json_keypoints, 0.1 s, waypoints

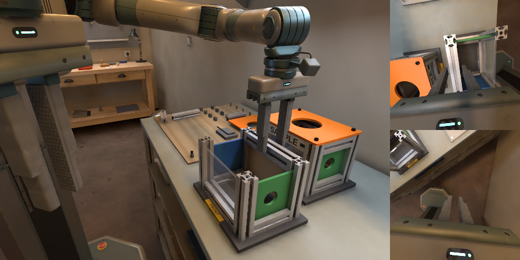R 467 -281 273, 0 0 -100, 0 -100 0, 20. L 687 96 163, 0 0 -100, -75 -66 0, 44. Base. Camera 671 -416 422, -30 86 -41, 95 32 -3
{"right": {"points": [466.5, -280.9, 392.7, 466.5, -261.0, 272.7, 466.5, -300.8, 272.7]}, "left": {"points": [686.8, 95.9, 283.4, 662.9, 75.2, 163.2, 711.0, 117.7, 163.5]}, "base": [0.0, 0.0, 0.000]}

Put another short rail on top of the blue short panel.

{"right": {"points": [466.6, -281.0, 392.7, 466.5, -261.1, 272.7, 466.5, -300.8, 272.7]}, "left": {"points": [681.8, 101.1, 331.9, 658.1, 80.1, 211.8, 706.4, 122.4, 212.1]}, "base": [0.1, 0.1, 0.000]}
